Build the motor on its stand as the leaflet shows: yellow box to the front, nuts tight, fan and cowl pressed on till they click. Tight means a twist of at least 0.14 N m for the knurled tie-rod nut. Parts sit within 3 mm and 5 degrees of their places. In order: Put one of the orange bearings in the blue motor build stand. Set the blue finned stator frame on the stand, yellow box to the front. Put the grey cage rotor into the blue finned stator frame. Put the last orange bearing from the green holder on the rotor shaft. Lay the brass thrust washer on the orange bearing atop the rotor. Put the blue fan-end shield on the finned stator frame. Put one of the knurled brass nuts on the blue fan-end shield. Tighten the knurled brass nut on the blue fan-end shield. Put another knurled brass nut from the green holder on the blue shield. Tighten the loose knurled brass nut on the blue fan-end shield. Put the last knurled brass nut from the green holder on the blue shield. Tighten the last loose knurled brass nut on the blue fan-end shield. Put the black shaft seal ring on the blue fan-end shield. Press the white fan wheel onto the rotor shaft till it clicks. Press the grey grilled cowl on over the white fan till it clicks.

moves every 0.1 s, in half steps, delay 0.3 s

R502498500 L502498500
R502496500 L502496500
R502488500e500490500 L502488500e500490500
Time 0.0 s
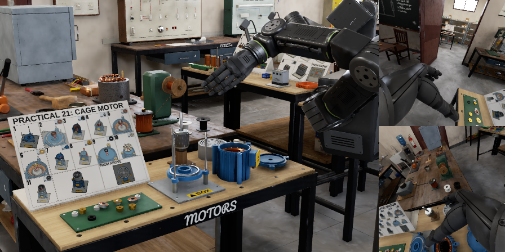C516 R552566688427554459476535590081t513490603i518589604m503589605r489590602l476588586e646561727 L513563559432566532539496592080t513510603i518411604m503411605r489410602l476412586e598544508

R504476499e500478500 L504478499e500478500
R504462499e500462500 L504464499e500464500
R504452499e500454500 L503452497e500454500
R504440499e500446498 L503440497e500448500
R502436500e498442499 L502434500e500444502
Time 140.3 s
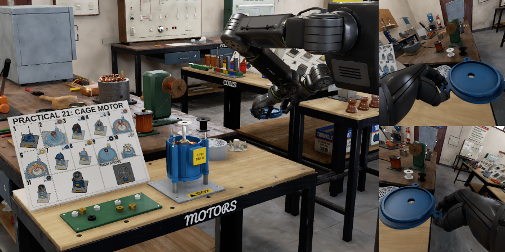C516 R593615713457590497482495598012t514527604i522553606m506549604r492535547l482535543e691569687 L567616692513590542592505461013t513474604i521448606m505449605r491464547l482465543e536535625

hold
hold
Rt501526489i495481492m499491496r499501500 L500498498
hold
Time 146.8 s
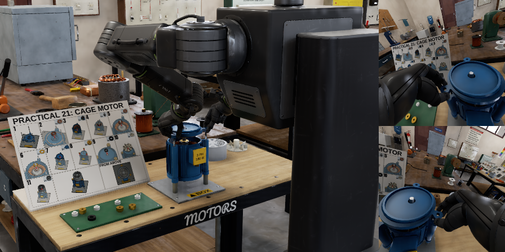C516 R514617640456590502489493599012t512527604i519553606m505549604r491536547l482535543e611572609 L486617621515590542588506454013t512474604i519447606m505449605r491464547l482465543e455539548

R501512498 L499512496
R501512498 L499512496
R501512498 L500512498
R501512498 L500512498
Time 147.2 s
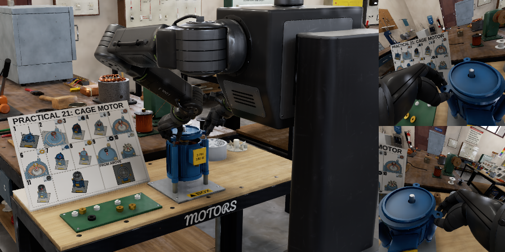C516 R513620639456590501489493599012t512527604i519553606m504549604r491536547l482535543e611573609 L486620621515590542588506454013t512474604i519447606m505449605r491464547l482465543e456540548

R501510498e496498501 L499510496
R501510496 L501512496
R501510496 L501512496
R500512498 L499512496
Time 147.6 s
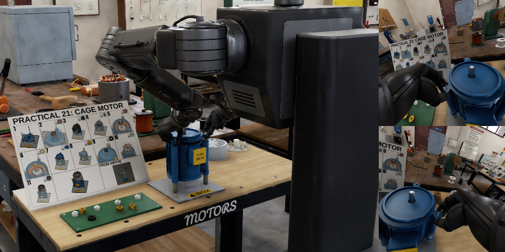C516 R514622639456590501489493599012t512526604i519553606m504549604r491536547l482535543e611574608 L486622621515590542588506454013t512474604i519448606m505449605r491464547l482465543e456542549

R500512498 L499510496
hold
Rt505526489i499483494m500489495 Lt504474489i499516494m499510495
hold
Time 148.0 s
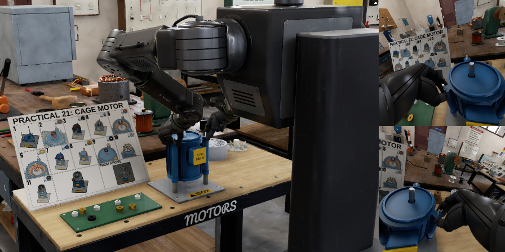C516 R514624640456590502490493599009t511528604i518552606m505548604r491536547l482535543e610574608 L486624621515590542588507454010t512473603i519449605m505451604r491464547l482465543e457544549

L500504498
Ri497484493 Lm500509496
Rt507519491i496484494m499492496
Rt504507498i498493498m500497499 Lt502489496i498507498m500505498
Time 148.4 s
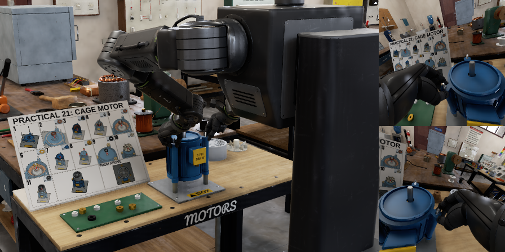C516 R515624640456590502490493599000t509537601i521549606m505544603r491536547l482535543e611574608 L486625621515590542588507454005t512469603i521450605m504452603r491464547l482465543e457544549

R492500492t501496502i501502501m500501500 Lt500501500i500499500m500499500
Rt501495501i501503500 Li500498500
R494500491498500500500t501494502i501503500m500500499 Lt500500499i500498500m500498501
Rt502493502i500502500m500500499 Lt500500499i500498499m500498500
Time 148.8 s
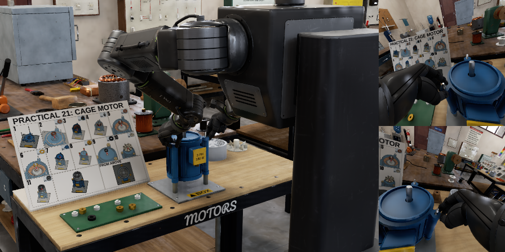C516 R514625640456590502490493599000t507540600i520549606m505547604r491536547l482535543e610574608 L486625621515590542588507454008t512471603i521450606m504452603r491464547l482465543e457544549

Rt502492502i500502500m500501499 Lt500501500i500498500m500497500
Rt504482503i500508499m500508500r500500502l500499501 Lt501508501i500491500m500490501r500502502l500502502
Rt506474504i500510499m500512501r500498505l500498504 Lt501511501i500489500m501486501r500502505l500501502
Rt508472504m500511502r500499503l500499503 Lt501510501i498492500r500502505l500501505
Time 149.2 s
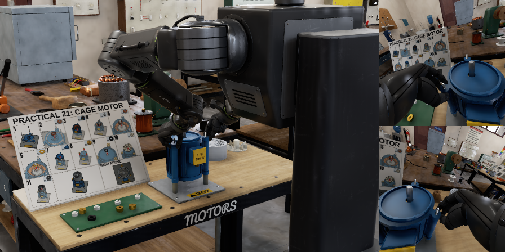C516 R514625640456590502490493599000t506538600i520553606m505549604r491536547l482535543e610574608 L486625621515590542588507453015t511474603i522446605m504448604r491464547l482465543e457544549

Rt507482501r501498505l500499504 Lt501504500i498498499m501497500r500501505
Rt502499500m500503500l501499504 Li499501500r500499503l501501504
Rt499506500 Lt500499500r500499503
Rm500501500r500500502
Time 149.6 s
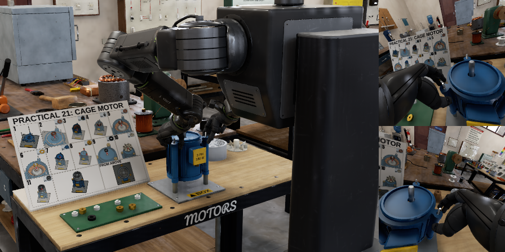C516 R513625639456590501490493599040t513510604i520562605m505561605r491534552l481534546e610574608 L486625621515590542588507453036t512485604i520436605m505436605r491467553l482467548e457544549

Rl500500501 Lr500500501
hold
Ri499500500
hold
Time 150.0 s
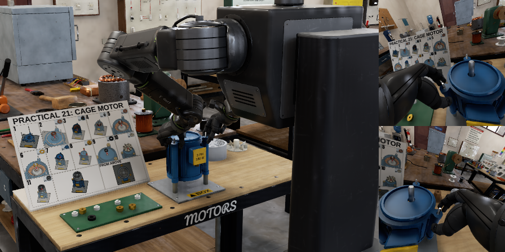C516 R514625639456590501490494599035t513515604i520563605m505563605r492534555l482533550e610574608 L486625621515590542588507453034t513484604i520437606m505437605r492466555l482467550e457544549

hold
R512474497 L497478488
R526450498500500502500 L493456477
R541432501496496511500 L489436463
R552432504492490520500 L490426455
R560436511488486529500 L490418447
R565438516488482536500 L490414441
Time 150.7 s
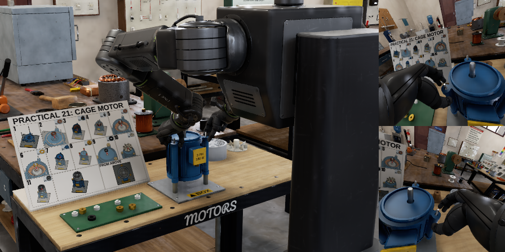C516 R516620640455589501490493599035t513515604i520563605m505563605r492534555l482533550e615571608 L486621619515590542588507453034t513484604i520437606m505437605r492466555l482467550e454540547

R568440517486482538500 L489410437e464430459
R563442516486482538500 L489414437
R545458510490488527500 L492438455
R524476505 L496468474
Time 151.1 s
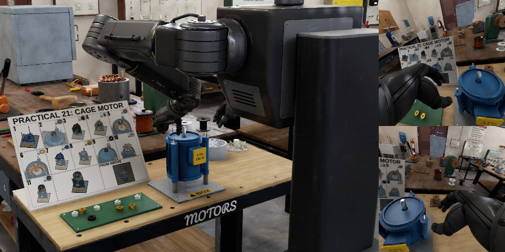C516 R526610641441581492482497598035t513515604i520563605m505563605r492534555l482533550e631561605 L484607611515589542588507453034t513484604i520437606m505437605r492466555l482467550e447530541

L498490490
hold
hold
hold
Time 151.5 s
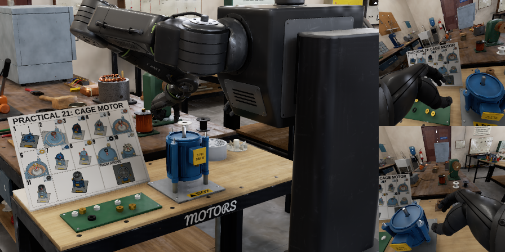C516 R532603643431571484476499597035t513515604i520563605m505563605r492534555l482533550e637555603 L483598604515589542588507453034t513484604i520437606m505437605r492466555l482467550e444524537

hold
hold
L499498496
R499500496
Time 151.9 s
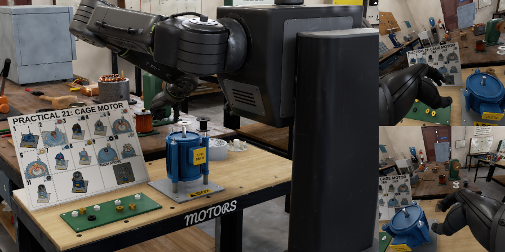C516 R532603643431571483476500597035t513515604i520563605m505563605r492534555l482533550e637555603 L483598604515590542588507453034t513484604i520437606m505437605r492466555l482467550e444524536

hold
hold
L499498496
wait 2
L499500496500500498500
L506508490498496490500
L516520482493492477500
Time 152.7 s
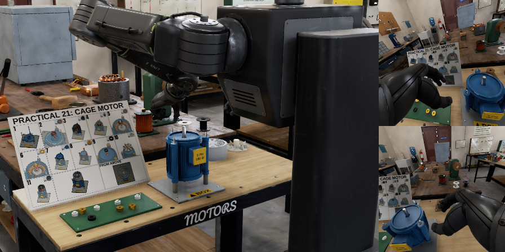C516 R532603643431571483476500597035t513515604i520563605m505563605r492534555l482533550e637555603 L483598604515590542588507453034t513484604i520437606m505437605r492466555l482467550e444523536

L534532468486484458500
L551542453479476437500
L568546441472466416500
L587542431466456397500
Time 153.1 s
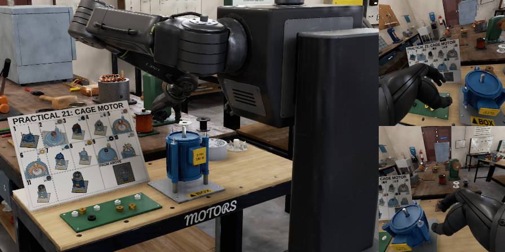C516 R532603643431571483476500597035t513515604i520563605m505563605r492534555l482533550e637555603 L485601601524589539590495457034t513484604i520437606m505437605r492466555l482467550e443526535

L600526425460444380500
L608500428455430367500
L605468439450418354500
L588436455443404345500
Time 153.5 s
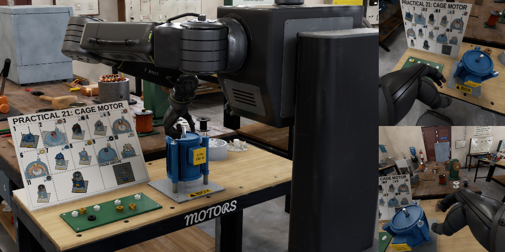C516 R532603643431571483476500597035t513515604i520563605m505563605r492534555l482533550e637555603 L500607591560572535580442484034t513484604i520437606m505437605r492466555l482467550e438536529

L556408477436394340500
L512392497431384337500
L459388516425378337500
L405402526421372338500
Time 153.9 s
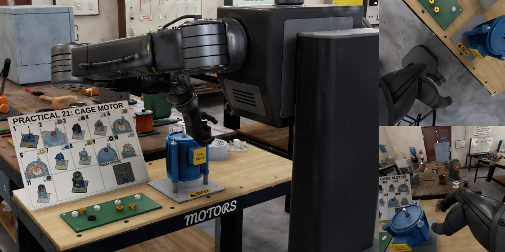C516 R532603643431571483476500597035t513515604i520563605m505563605r492534555l482533550e637555603 L517598583578523559502406535034t513484604i520437606m505437605r492466555l482467550e433550514

L356426527420370340500
L321458515419370346500
L298492496421372356500
R501498498 L294522470424376366500
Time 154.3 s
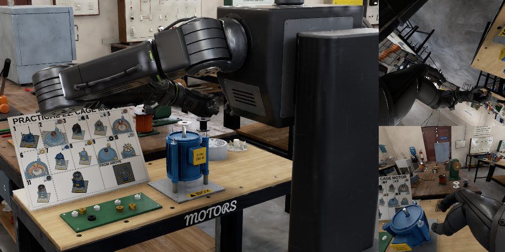C516 R532603643431571483476500597035t513515604i520563605m505563605r492534555l482533550e637555603 L503580589528507596409471528034t513484604i520437606m505437605r492466555l482467550e430557492

L305546447428380377500e515478388
L324562424431386389500e516468402
L349570408436394400500e515460416
L380568399439402414500e511450434
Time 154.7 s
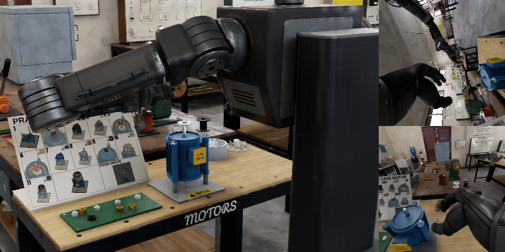C516 R532603643431571483476500597035t513515604i520563605m505563605r492534555l482533550e637555603 L468583586480550584422544455034t513484604i520437606m505437605r492466555l482467550e432556471

L408562396444414427500e509446449
L434552402451424441500e507452459
L453542412458438452500
L471530427465450465500
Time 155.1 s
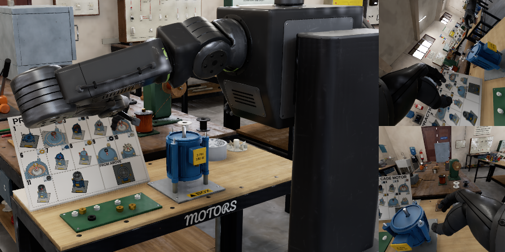C516 R532603643431571483476500597035t513515604i520563605m505563605r492534555l482533550e638555603 L445595569480587545489544411034t513484604i520437606m505437605r492466555l482467550e434548458

L481520445474464475500
L491512463484478483500
L497506480492488492500
L500502492
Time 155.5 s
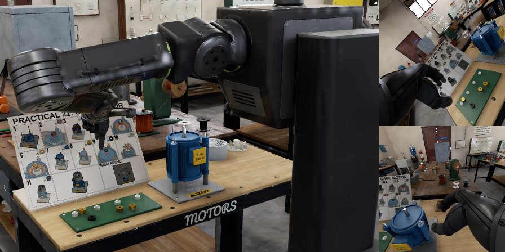C516 R532603643431571483476500597035t513515604i520563605m505563605r492534555l482533550e638555603 L439602555492598521526522406034t513484604i520437606m505437605r492466555l482467550e435541454

hold
hold
hold
hold
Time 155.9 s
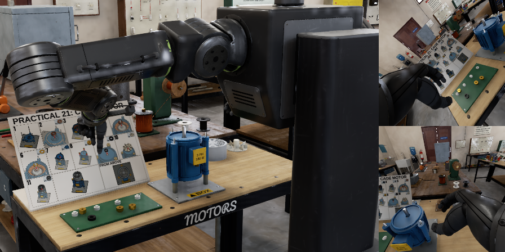C516 R532603643431571483476500597035t513515604i520563605m505563605r492534555l482533550e637555603 L439603553495598517532517407034t513484604i520437606m505437605r492466555l482467550e435540453

hold
L502498500
hold
hold
L502500500
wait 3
B504493501
B511482502
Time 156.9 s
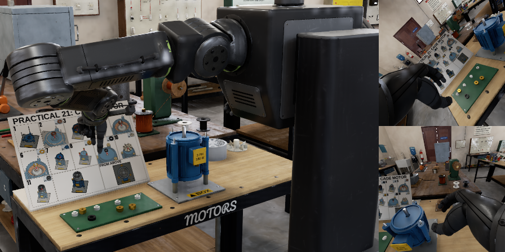C516 R532603643431571483476500597035t513515604i520563605m505563605r492534555l482533550e638555603 L439603553495598517532517407034t513484604i520437606m505437605r492466555l482467550e435541454

B519469503
L509498510 B525459503
B530452503
B533448504
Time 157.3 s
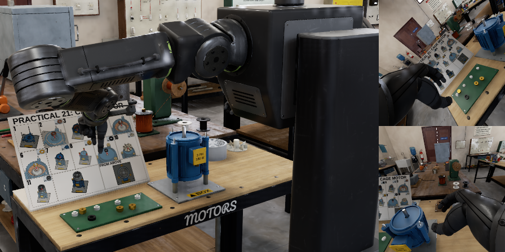C516 R533602646432571484476499597035t513515604i520563605m505563605r492534555l482533550e640555611 L440603556495598517532518407034t513484604i520437606m505437605r492466555l482467550e438541460

B533447505
B530451504
B525458503
B519468503
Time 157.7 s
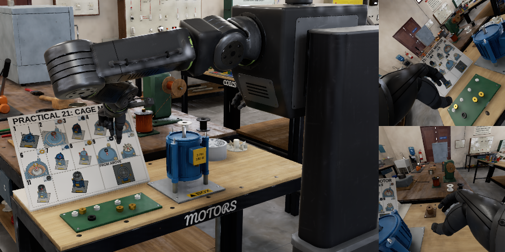C516 R543603669431571482475500597035t513515604i520563605m505563605r492534555l482533550e649555634 L451603579494598516533517407034t513484604i520437606m505437605r492466555l482467550e449541481

B512480502
hold
hold
hold
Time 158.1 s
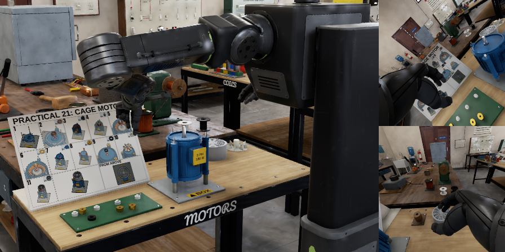C516 R550603687431570481474500597035t513515604i520563605m505563605r492534555l482533550e656555649 L459603595494599516534517408034t513484604i520437606m505437605r492466555l482467550e457540495

hold
hold
hold
hold
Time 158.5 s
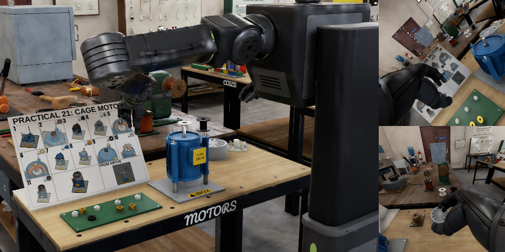C516 R549602686432571482474499596035t513515604i520563605m505563605r492534555l482533550e656555649 L458603594494598517534518408034t513484604i520437606m505437605r492466555l482467550e457540495

hold
hold
hold
hold
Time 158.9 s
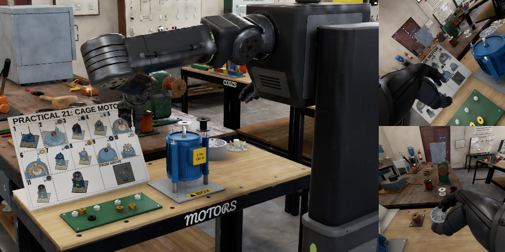C516 R550603687432571482474500597035t513515604i520563605m505563605r492534555l482533550e656555650 L458603595494598516534517408034t513484604i520437606m505437605r492466555l482467550e457540495

hold
hold
Lt500504501i499495501m500506498
Lt500513501i497486501m499517488
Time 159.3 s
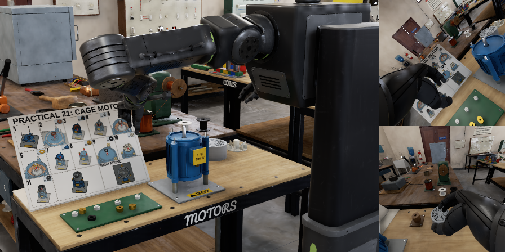C516 R550603687432571482474500597035t513515604i520563605m505563605r492534555l482533550e656555650 L458603595494598516534517408034t513484604i520437606m505437605r492466555l482467550e457540495

Lt500521500i495479499m500525470
Lt500521498i494481497m500519465
Lt500514497i495488497m501508476
Lt500507498m500500488
